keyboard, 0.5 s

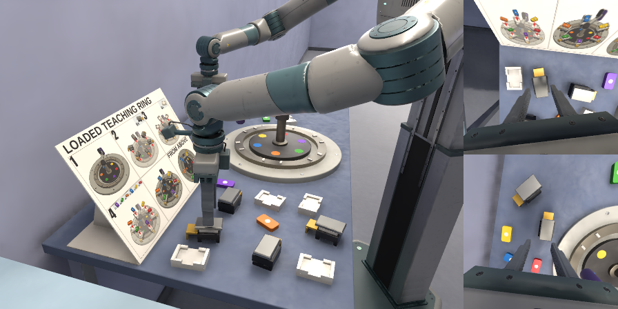R -77 459 1196, 0 100 0, 98 0 -18, 54. L -45 471 617, 0 100 0, 4 0 100, 54. Base. Camera 546, 1 46 89, 100 -1 0

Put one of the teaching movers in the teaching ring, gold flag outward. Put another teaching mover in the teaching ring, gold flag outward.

R> d11 f9 w18
